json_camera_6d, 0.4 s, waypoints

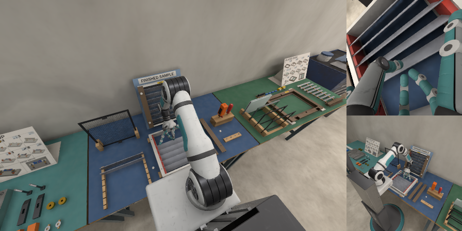R -4 170 981, 26 93 26, -31 -18 93, 19, tips 0 -17 146, 108 -35 133, 10 14 146, -10 15 146, -113 -37 129. Base. Camera 922, 0 -64 -77
{"arm": {"position": [-0.004, 0.170, 0.981], "rotation": [-0.915, 0.322, -0.245, -0.312, -0.178, 0.933], "gripper": 0.019, "thumb": [0.000, -0.017, 0.146], "index": [0.108, -0.035, 0.133], "middle": [0.010, 0.014, 0.146], "ring": [-0.010, 0.015, 0.146], "little": [-0.113, -0.037, 0.129]}, "base": [0.000, 0.000, 0.000]}

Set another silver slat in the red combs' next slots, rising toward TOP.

{"arm": {"position": [-0.126, 0.202, 0.896], "rotation": [-0.919, 0.304, -0.250, -0.370, -0.453, 0.811], "gripper": 0.019, "thumb": [0.000, -0.016, 0.146], "index": [0.110, -0.036, 0.131], "middle": [0.010, 0.014, 0.146], "ring": [-0.010, 0.015, 0.146], "little": [-0.112, -0.037, 0.130]}, "base": [0.000, 0.000, 0.000]}
